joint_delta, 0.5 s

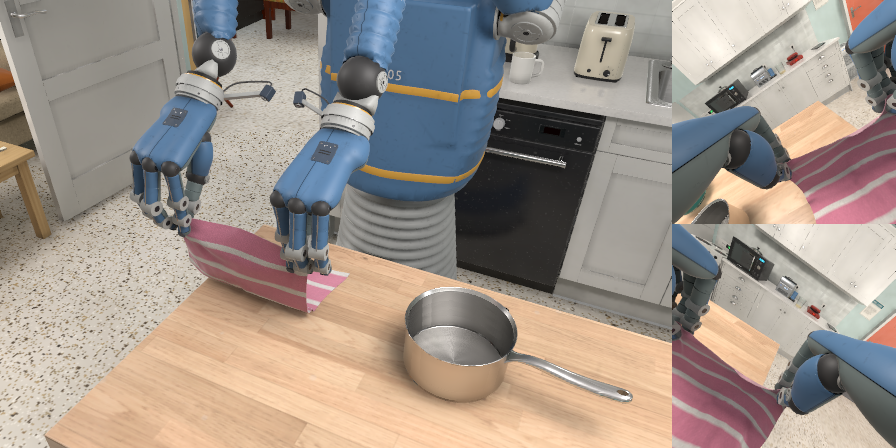R joints 140 0 13 108 -136 -19 139, 764 -170 146, 15 0 -99, 99 -1 15, 0, tips 25 67 198, 37 86 202, 6 82 199, -22 81 194. L joints 142 -23 5 104 13 9 11, 763 79 145, 14 0 -99, -99 0 -14, 0, tips 26 -67 198, 36 -87 202, 8 -81 199, -22 -81 194. Torso joints 330. Camera 1427 462 737, -74 -36 -57, -43 90 1

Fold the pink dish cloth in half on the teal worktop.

R499499501498501500500500t505531487i499476490m501493496r500501500 L500499499500500500501500t504468487i500525490m501507496r500500500
